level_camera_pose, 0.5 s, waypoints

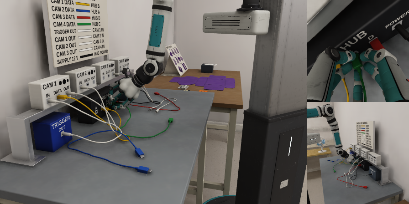R -179 344 1133, -71 67 21, 64 74 -20, 24, tips 0 -21 146, 19 -6 146, 11 16 146, -12 17 146, -19 -5 146. Base. Camera 401, 0 29 96, 100 0 0
R455586533429567521564574480024t500500500i500500500m500500500r500500500l500500500 B500500500

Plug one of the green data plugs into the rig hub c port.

R456586533429567521564574480037t500495500i506497500m504505500r495505500l494496500
